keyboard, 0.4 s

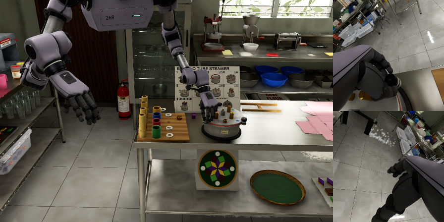R -264 392 812, 0 100 0, 89 0 -45, 96, tips 15 -12 123, 26 105 124, 5 106 125, -16 106 122, -40 102 103. L 211 689 1378, 0 100 0, -38 0 93, 31, tips 15 -24 124, 22 -69 125, 5 -71 125, -11 -40 66, -27 -38 59. Base. Camera 806, 0 43 90, 100 0 0

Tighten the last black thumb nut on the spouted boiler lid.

L> f1 e24 x6 thumb 0 -1 -1 index 0 2 0 middle 0 3 0
